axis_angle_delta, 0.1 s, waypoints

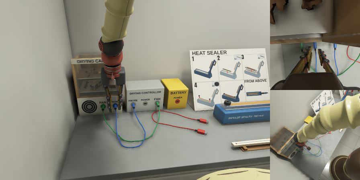R 650 196 71, 17 0 -99, -2 -100 0, 25. Base. Camera -5 203 461, 89 -13 -44, -14 -99 0

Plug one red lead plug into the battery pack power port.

position: -1.4 0.2 1.9; rotation: 0.36 0.04 0.93 0.6; gripper: 2.8
base: 0.0 0.1 0.1
